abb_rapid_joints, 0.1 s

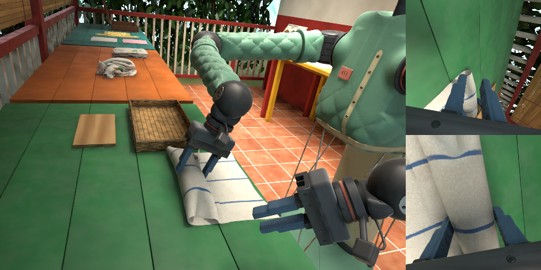R joints 87 9 -93 92 -117 85 -2, 792 201 837, 39 -1 -92, 92 -4 39, 59. L joints 65 85 -72 118 80 -27 -85, 743 454 904, 72 -43 -54, 47 -28 84, 22. Torso joints 555. Camera 986 750 1226, -32 -84 -44, -95 31 11
T_ROB_R: MoveAbsJ [86.6,9.2,-93.2,92.4,-116.7,84.5,-2.2], vmax, fine, tool0;
T_ROB_R: g_MoveTo 59.2;
T_ROB_L: MoveAbsJ [64.6,85.0,-72.5,118.2,79.6,-26.9,-84.7], vmax, fine, tool0;
T_ROB_L: g_MoveTo 22.0;
Set_torso [554.9];

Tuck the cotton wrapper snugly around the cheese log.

T_ROB_R: MoveAbsJ [85.9,8.5,-91.1,88.1,-109.8,85.8,-6.9], vmax, fine, tool0;
T_ROB_R: g_MoveTo 56.6;
